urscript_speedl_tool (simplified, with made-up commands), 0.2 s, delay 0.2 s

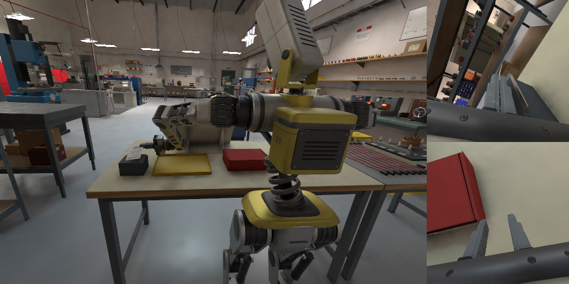R 405 338 936, -4 91 41, 99 0 10, 33. L -384 362 941, -100 7 -7, 6 97 25, 0. Base. Camera 485, 1 32 95, 100 -5 0

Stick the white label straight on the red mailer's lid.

right: speedl(in_tool([0.000, 0.000, 0.000, 0.00, 0.00, 0.00]), a=5)
right: rq_move(179)
left: speedl(in_tool([0.030, -0.060, -0.041, 0.03, -0.06, 0.46]), a=5)
left: rq_move(255)
set_base([0.000, 0.000, 0.00])
